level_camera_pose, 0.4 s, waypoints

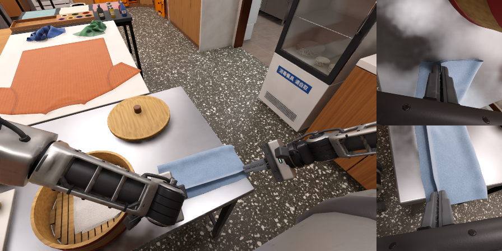R 191 521 283, -72 69 9, -30 -42 85, 2. L -54 518 201, -6 90 43, -31 -42 85, 2. Base. Head -24 48. Camera 1322, 0 74 67, 100 0 0
R548630321428569509470458585002 L486629300494590543469458585002 B500500500 E500500

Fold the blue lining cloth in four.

R548630320428569509470457585000 L487630300494590543469458585000
